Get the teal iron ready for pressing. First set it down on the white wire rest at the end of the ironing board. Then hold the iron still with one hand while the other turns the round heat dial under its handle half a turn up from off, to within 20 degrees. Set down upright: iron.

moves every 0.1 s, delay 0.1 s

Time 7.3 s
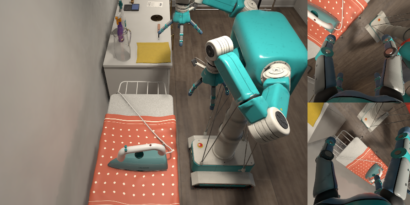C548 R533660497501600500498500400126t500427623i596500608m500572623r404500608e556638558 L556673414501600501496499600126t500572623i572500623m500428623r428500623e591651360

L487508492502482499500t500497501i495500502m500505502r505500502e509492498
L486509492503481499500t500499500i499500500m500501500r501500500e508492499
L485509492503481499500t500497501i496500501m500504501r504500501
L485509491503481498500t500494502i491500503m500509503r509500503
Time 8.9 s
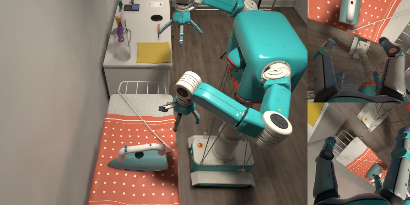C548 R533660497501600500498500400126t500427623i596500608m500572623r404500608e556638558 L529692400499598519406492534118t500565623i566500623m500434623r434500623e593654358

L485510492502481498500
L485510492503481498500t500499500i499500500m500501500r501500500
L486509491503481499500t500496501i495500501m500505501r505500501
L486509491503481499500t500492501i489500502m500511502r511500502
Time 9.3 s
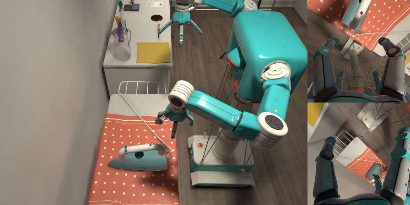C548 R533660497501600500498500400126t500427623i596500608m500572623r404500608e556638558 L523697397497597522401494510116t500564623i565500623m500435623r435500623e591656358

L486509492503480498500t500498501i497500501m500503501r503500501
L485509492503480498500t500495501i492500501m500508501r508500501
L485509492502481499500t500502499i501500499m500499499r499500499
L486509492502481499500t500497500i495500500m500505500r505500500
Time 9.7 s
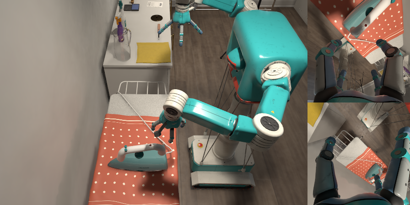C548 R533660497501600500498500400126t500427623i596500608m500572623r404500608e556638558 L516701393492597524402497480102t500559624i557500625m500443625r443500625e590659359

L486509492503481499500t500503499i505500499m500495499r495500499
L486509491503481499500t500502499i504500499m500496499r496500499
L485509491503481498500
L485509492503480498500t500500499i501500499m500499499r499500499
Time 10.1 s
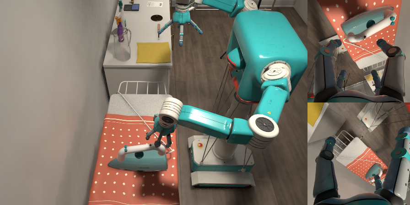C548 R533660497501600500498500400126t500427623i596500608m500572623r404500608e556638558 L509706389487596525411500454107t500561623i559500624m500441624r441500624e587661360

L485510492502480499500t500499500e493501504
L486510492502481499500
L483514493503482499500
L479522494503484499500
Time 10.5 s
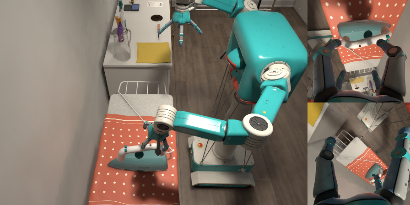C548 R533660497501600500498500400126t500427623i596500608m500572623r404500608e556638558 L502711386482595524428504430106t500560623i560500623m500440623r440500623e584662362

L478527496501489499500
L481525499
L488517501
L496507501
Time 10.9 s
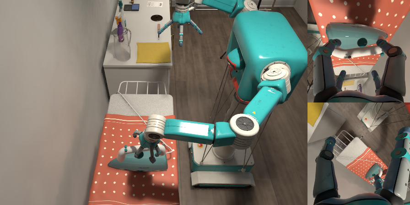C548 R532660497501600500498500400126t500427623i596500608m500572623r404500608e556638558 L493723385481595523438507422106t500560623i560500623m500440623r440500623e576669367

hold
hold
hold
hold
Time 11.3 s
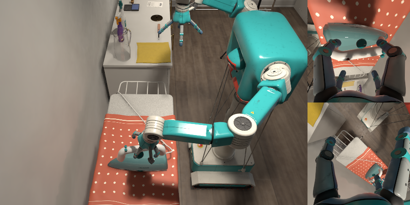C548 R533660497501600500498500400126t500427623i596500608m500572623r404500608e556638558 L493724385480595523438506422106t500560623i560500623m500440623r440500623e576670367

hold
hold
hold
L502496500
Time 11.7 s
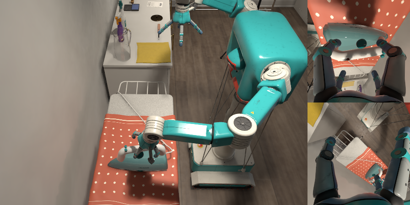C548 R533660497501600500498500400126t500427623i596500608m500572623r404500608e556638558 L493724385480595523438506422106t500560623i560500623m500440623r440500623e576670367

hold
hold
hold
L499507503500499500500t500497500i499500500m500501500r501500500
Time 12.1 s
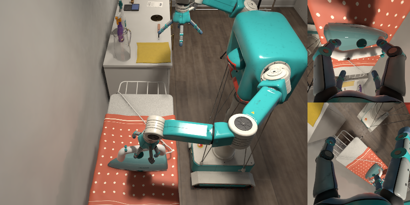C548 R533660497501600500498500400126t500427623i596500608m500572623r404500608e556638558 L493723385480595523438506422106t500560623i560500623m500440623r440500623e576669367

L497517507t500492501i488500501m500512501r512500501
L496524509501498500500t500497500i497500500m500503500r503500500
L496525509t500494500i493500500m500507500r507500500
L496523507500498500500t500492500
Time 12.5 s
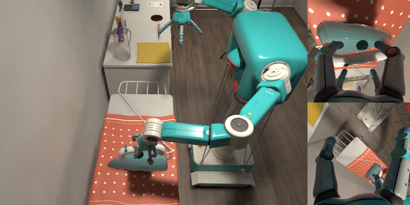C548 R533660497501600500498500400126t500427623i596500608m500572623r404500608e556638558 L492731387480595523440507421095t500555623i554500624m500446624r446500624e575673369

L497518506t500492500i496500500m500504500r504500500
L499509504t500500499i495500500m500505500r505500500
Lt500501500
Lt500499500
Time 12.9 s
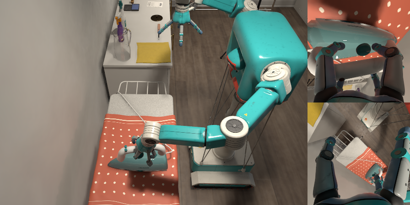C548 R533660497501600500498500400126t500427623i596500608m500572623r404500608e556638558 L490738390480595523441507420084t500549623i548500623m500452623r452500623e573677371

Li495500500m500505500r505500500
Lt500496500
Lt500496500i495500500m500505500r505500500
Lt500495500i495500500m500505500r505500500
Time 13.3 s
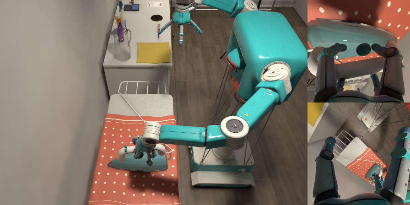C548 R533660497501600500498500400126t500427623i596500608m500572623r404500608e556638558 L490738390480595523441507420077t500546623i544500623m500456623r456500623e573677371

Lt500495500i495500500m500505500r505500500
Lt500495500i495500500m500505500r505500500
Lt500495500i495500500m500505500r505500500
Lt500495500i495500500m500505500r505500500
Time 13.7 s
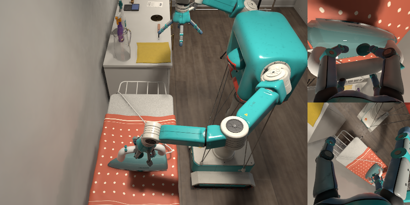C548 R533660497501600500498500400126t500427623i596500608m500572623r404500608e556638558 L490738390480595523441507420064t500539623i538500623m500462623r462500623e573677371

Lt500495500i495500500m500505500r505500500
Lt500495500i494500500m500506500r506500500
Lt500495500i494500500m500506500r506500500
Lt500495500i494500500m500506500r506500500
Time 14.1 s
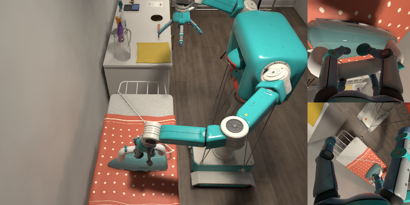C548 R533660497501600500498500400126t500427623i596500608m500572623r404500608e556638558 L490738390480595523441507420053t500534623i533500623m500467623r467500623e573677371

Lt500495500i494500500m500506500r506500500
Lt500495500i494500500m500506500r506500500
Lt500495500i494500500m500506500r506500500
Lt500495500i494500500m500506500r506500500
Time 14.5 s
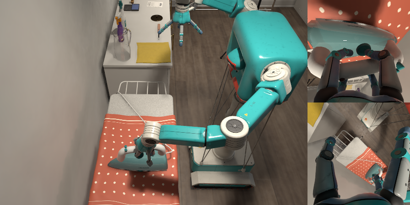C548 R533660497501600500498500400126t500427623i596500608m500572623r404500608e556638558 L490738390480595523441507420038t500527623i525500624m500475624r475500624e573677371

Lt500495500i494500500m500506500r506500500
Lt500495500i494500500m500506500r506500500
Lt500495500i494500500m500506500r506500500
Lt500495500i494500500m500506500r506500500
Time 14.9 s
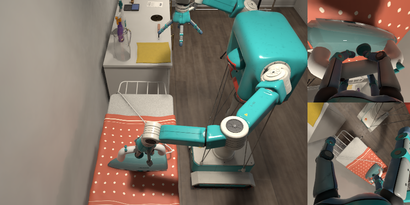C548 R533660497501600500498500400126t500427623i596500608m500572623r404500608e556638558 L490738390480595523441507420027t500522623i519500624m500481624r481500624e573677371

Lt500501500i494500500m500506500r506500500
Li494500499m500506499r506500499
Li494500499m500507499r501500499
Li494500499m500506499
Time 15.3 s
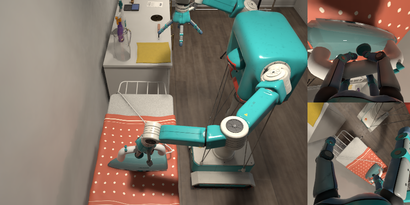C548 R533660497501600500498500400126t500427623i596500608m500572623r404500608e556638558 L490738390480595523441507420020t500522624i512500623m500489623r486500624e573677371

Li495500500m500505500
Lt500497499i497500499m500503499r504500499
Lt500485493i481500487m500519487r521500488
L500496500t500475486i468500473m500532473r533500475
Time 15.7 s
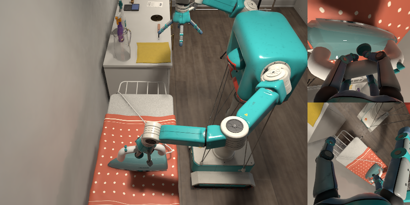C548 R533660497501600500498500400126t500427623i596500608m500572623r404500608e556638558 L490738390480595523441507420016t500521623i509500623m500491623r487500623e573677371

L500488501t500473482i465500465m500535465r535500468
L501477503t500477484i467500468m500532468r531500472
L501468509t500479486i468500469m500532470r530500474
L502462514t500480487m500531470
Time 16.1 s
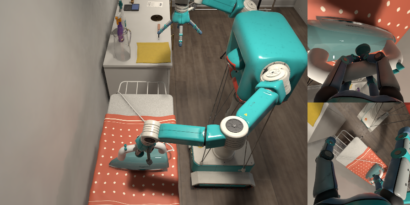C548 R532660497501600500498500400126t500427623i596500608m500572623r404500608e556638558 L490735390480595523441507420004t500514619i505500620m500496620r493500619e573676370

L503468516
L502477514
L502487509
hold
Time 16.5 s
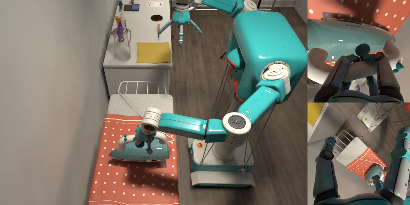C548 R532660497501600500498500400126t500427623i596500608m500572623r404500608e556638558 L490726396480595523441507420005t500514619i505500620m500496620r493500619e573671370

hold
hold
hold
Li468499468m501531470r530499475
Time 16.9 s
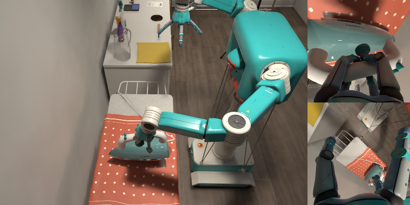C548 R532660497501600500498500400126t500427623i596500608m500572623r404500608e556638558 L490725397480595523441507420005t500514619i505500620m500496620r493500619e573671371

R502499502 L502493503i468499468m501531470r530499475
R499501508501497502500e500496508 L502491515499500501500i468499468m501531470r530499475
R494504515503493505500e501493516 L502488529i468499468m501531470r530498475
R490507525504490508500e502490525 L502485543i468499468m501531470r530498475
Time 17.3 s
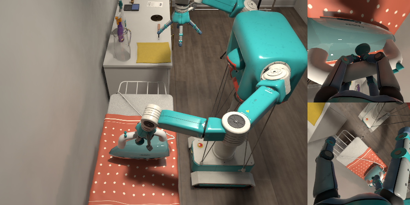C548 R531661500498600502503502400126t500427623i596500608m500572623r404500608e556636561 L490724403480595523441507420005t500514619i505500620m500496620r493500619e571670372

R486511531505487509500e504490531 L502484552i468498468m501531470r530498475
R485513533505485509500e507489533 L502486556i468498468m501531470r530498475
R484513533506485510500e508490532 L502487557500501501500i468498468m501531470r530498475
R484512533506486510500e506497531 L503490556500502502500i468498468m501531470r530498475
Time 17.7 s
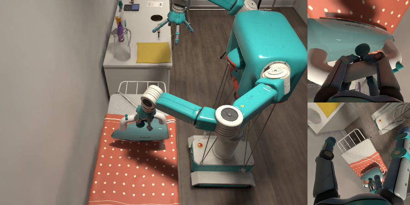C548 R523667514483598508523512403126t500427623i596500608m500572623r404500608e559632575 L490721426480595523440507420005t500514619i505500620m500496620r493500619e565668379

R484511534506486510500e504504531 L503492556500503502500i468498468m501531470r530498475
R484513534506485510500e504508532 L504494556500504502500i468498467m502531470r530498475
R484513533506485510500 L504495556500504502500i468498467m502531470r530498475
R485512533505485510500 L505495556500504503500i468498467m502531470r530498475
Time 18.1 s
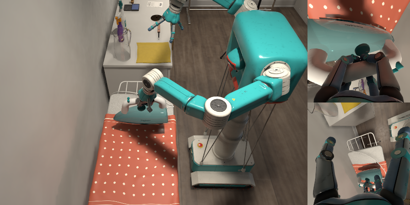C548 R516673526469594510539523411126t500427623i596500608m500572623r404500608e560633585 L491720447479595524436506423004t500514619i505500620m500496620r493500619e560669387

R485512533505486510500 L505496555500504503500i467498467m502531469r530498475
R484512533506486510500 L505495556500503502500i467498467m502532469r530498475
R485513532506485510500t500503500m500498500 L505497556500503502500i467498467m502532469r529497475
R487514528506485511500t500506502i499500501m500492503r501500501 L505498553500503502500i467498466m502532469r529497475
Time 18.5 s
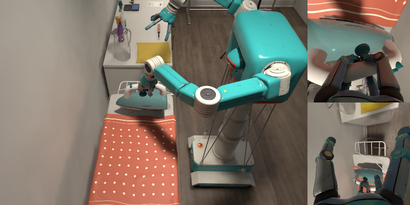C548 R508679540453588510553536423126t500427623i596500608m500572623r404500608e563638599 L492721471479594525432504426004t500514619i505500620m500496620r493500619e553669401

R489515525506485511500t500503500i501500500m500497500r499500500 L506500549i468500468m502531470r530497475
R490515521506485510500t500504499m500497499 L507500546500501501500i468500467m502531470r530497475
R491516518506486510500t500502499m500495498 L508502544m502531470r529497475
R493517516505486510500t500503499m500498499 L509502544i467500466m502531470r529497475
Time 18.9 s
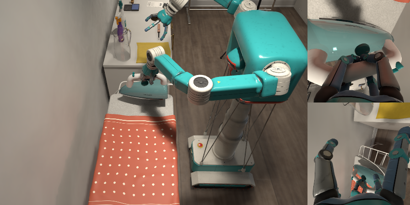C548 R502686550439579505562551440120t500433623i596500609m500567624r404500609e569644611 L494723492479594526430504428004t500514619i505500620m500496620r493500619e549671418

R494518514505485510500t500507500m500494500 L509504544i469500469m502531469r529497475
R496518512506485510500t500510500i501500499m500495500r499500499 L509504544i468500467m502531470r529496475
R496518510506486510500t500510500m500492500 L509503543m502531470r529496475
R497519508505486510500t500507500i501500499m500489500r499500499e511511514 L508502536i467500466m502531470r529496476
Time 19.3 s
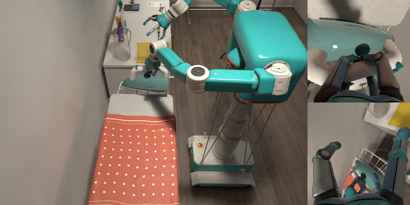C548 R498695556427568495564566461102t500444623i595500609m500559623r405500609e575652621 L497728514478594526430504428004t500513619i505500620m500496620r493500619e549673439

R497519507505485510500t500506500m500488500 L507500527m502531471r529496476
R498519506506485511500t500505500m500488500 L505497514t500481488i467500465m502531470r529496476
R498519506506485511500t500506500m500488500 L503495505m502531470r529496476
R497519506505485510500t500506500m500488500 Li467500464m502531470r529496476
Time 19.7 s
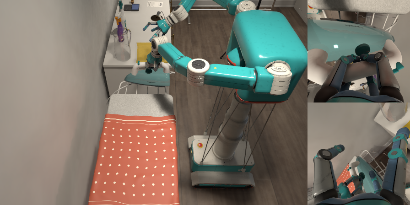C548 R496703559420559485560577479084t500450623i595500610m500547623r405500610e578655625 L498729521478594526430504428004t500514619i505500620m500496620r493500619e551674447

R496519507505485510500t500507500m500488500 Lm502531470r529496476
R497519507506486510500t500507500m500488500 Li466500463m502531471r529496477
R497519507506486510500t500510500m500488500 Lm502531471r529495477
R497519506505486510500t500512500m500488500 Li466500462m502531471r529495477
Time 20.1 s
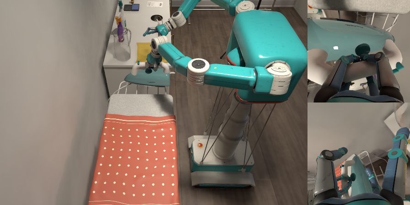C548 R494712561417549471551586498061t500458623i595500610m500533623r405500610e582662629 L498729522478594526430504428004t500514619i505500620m500496620r493500619e551674448

R498518506505486510500t500512500 Lm502531471r529495476
R499513504504489508500t500512500m500494500 Lt500481489i466499461m502531471r529495477
R500507503503493505500t500512500m500495500 Lm502531472r529495477
R501502501t500507497i501500499m500487495r500500499 Li466499460m502531471r529495477
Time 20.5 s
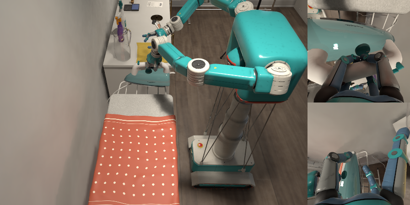C548 R492719563418541460540591512036t500473623i595500610m500523624r405500610e585670632 L498729522478594526430504428005t500514619i505500620m500496620r493500619e551674447

Rt500503500m500498500r499500499 Li466499460m502531472r529495477
Rt500505498m500492497 Li466499459m502531472r529495477
Rt500513495i499500501m500484492r501500500 Lt500482489i465499459m502531472r528495477
Rt500501500i502500498m500501500r497500498 Li465499458m502531472r528495477
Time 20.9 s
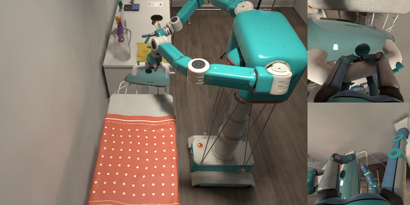C548 R492720564418541459538591514020t500481622i594500610m500514621r406500611e585671632 L498729521478594526430504428005t500514620i505500620m500496620r493500619e551674447

Rt500496503m500509504 Li465499458m502531472r528495477
R502497500m500512505r495500495 Li465499457m502531472r528494477
R503496499r497500497 Li465499457m502531472r528494477
Ri503500497r497500497 Li465499456m502531472r528494477
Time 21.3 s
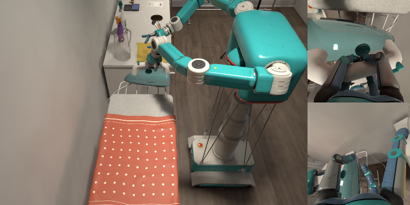C548 R492720563418541459539591514025t500480623i594500610m500519623r406500611e586671632 L498729521478594526430504428005t500514620i505500620m500496620r493500619e551674447

R503497500 Li465499456m502531473r528494478
Li465499456m502531473r528494478
Li465499455m502531473r528494478
R502498499500499501500t500499499m500502500 L502493499i465499455m502530473r528494478
R502503494499495501500 L502484497t500483490i465499454m502530473r528494478
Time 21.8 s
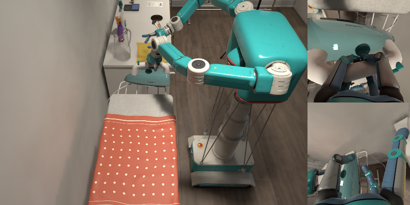C548 R493720563418541459538591514027t500480623i594500610m500520623r407500611e586671632 L498729521478594526430504428005t500514620i505500620m500496620r493500619e551674447

R501509489499491502500t500496500m500504500 L502473494i465499453m502530473r528494478
R500515484498487504500m500504500 L502464492i465499453m502530473r528494478
R500519480498484505500t500496500m500505500 L502460491i465499453m502530473r528494479
R500521479497482505500t500496500m500505500 L502459491i465499452m502530473r528494478
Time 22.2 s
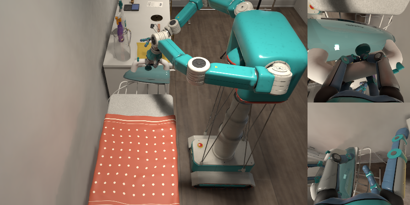C548 R492726556426536443531593518035t500476623i594500610m500524623r406500611e584681630 L498718518478594526431503428005t500514620i505500620m500496620r493500619e550667444

R500521479497482505500t500496500m500504500 L503460491i465499451m502530473r528493478
R500522479498482505500t500495500m500505500 L503465492i465499451m502530473r528493478
R500521478498482505500t500496500m500504500 L502471494i465499451m502530473r528493478
R499522477497483505500t500495500m500505500 L502482497500501500500i465499451m502530473r528493478
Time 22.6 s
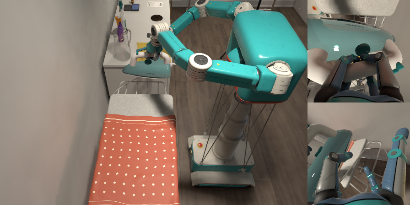C548 R492736547442529424519596521046t500470623i594500610m500529623r406500611e581695623 L498705515478594526431504428005t500514620i505500620m500496620r493500620e549661441

R497524477497485504500t500497500 L502490498i465499451m502530473r528493478
R495523479499490503500 Li465499452m501530474r528493479
R495518482 Lt500483491i465499452m501530474r527493479
R497510489 Li465499452m501530474r528493479
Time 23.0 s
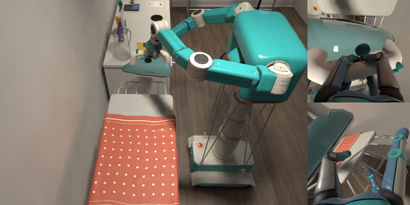C548 R490746538453524415512597521052t500467623i594500610m500533623r406500611e576706612 L498704515479594526430504429005t500514620i505500620m500496620r493500620e549660440

R500502496500500500500 Li465499451m501530474r528493478
Li465499451m501530474r527493478
Lt500483490i465499451m501530474r527493478
Li465499451m501530474r527493478
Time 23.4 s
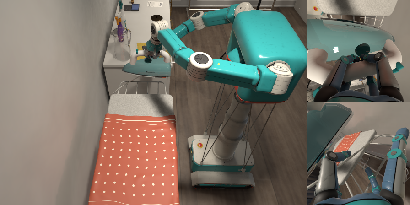C548 R489747537453524415512597521052t500467623i594500610m500533623r406500611e575706610 L498704515479594526430504429005t500514620i505500620m500496620r493500620e549660440

R502498500 Li465499451m501530474r527493479
Li465499451m501530474r527492479
Li465499451m501530474r527492479
L503494500i465499451m501530474r527492479
Li465499451m501530474r527492479
Li465499451m501530475r527492479
L503494499i465499451m501530475r527492479
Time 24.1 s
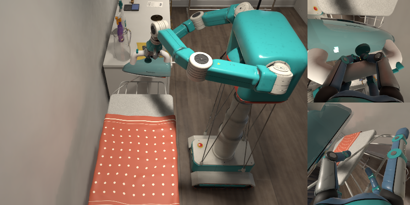C548 R489748537453524415512597521052t500467623i594500610m500533623r406500611e575706610 L498704515479594526430504429005t500514620i505500620m500496620r493500620e549660441

Li465499451m501530475r527492479
Li465499451m501530475r527492479
R499499495t500502500i502500498m500497500r498500498 Li465499451m501530475r527492479
R494502486t500507498i500500499m500490497r499500499 Li465499451m501530475r527492479
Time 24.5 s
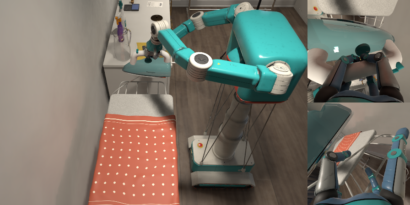C548 R489748536453524415512597521052t500468623i594500610m500532623r406500611e575707610 L498704515478594526430504429005t500514620i505500620m500496620r493500620e549660440

R490504478t500501500i502500498m500498500r497500498 Li465499451m501530475r527492479
R487505474t500509497i501500499m500487496r498500499 Li465499451m501530475r527492479
R488505475t500501501i503500497m500500501r497500497 Li465499451m501530475r527491479
R490504477t500505499i503500498m500493498r499500499 Li465499451m501530475r527491479
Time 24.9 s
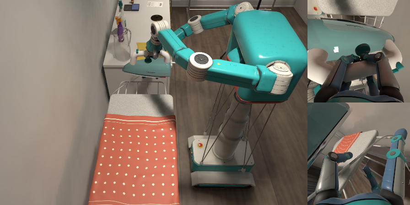C548 R483751526453524415512597521035t500475621i593500612m500523621r405500610e569709599 L498704515479594526430504429005t500514620i505500620m500496620r493500620e549660440

R493502484t500513496i501500500m500482493r501500501 Li465499451m501530475r527491479
Rt500501500i503500497m500498500r498500498 Li465499451m501530475r527491479
Rt500495502m500508503r497500497 Li465499451m501530475r527491479
R502498500i503500497m500513505 Lm501530475r527491479
